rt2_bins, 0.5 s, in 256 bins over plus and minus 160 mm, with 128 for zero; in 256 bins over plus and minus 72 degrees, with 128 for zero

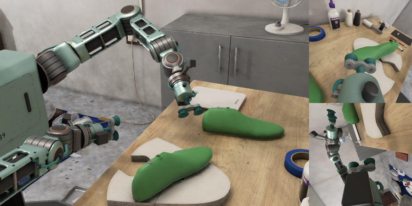R 421 119 98, 33 92 -23, -8 -21 -97, 40. L 620 224 135, 59 -65 -49, -74 -67 0, 40. Camera 944 -610 637, -42 78 -46, 89 45 -4

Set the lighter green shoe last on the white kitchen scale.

0 149 228 123 129 128 116 0 145 198 127 128 128 107 0
